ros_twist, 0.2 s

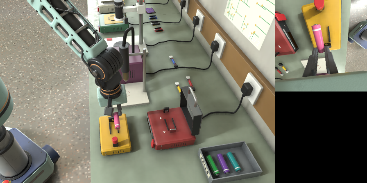R 632 265 79, 4 3 -100, -71 -71 -5, 16. Camera 987 -93 691, -42 57 -70, 81 58 -1

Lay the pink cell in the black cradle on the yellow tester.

twist: {linear: {x: -0.025, y: -0.026, z: -0.040}, angular: {x: -0.08, y: 0.10, z: 0.00}}
gripper: {position: 0.013}
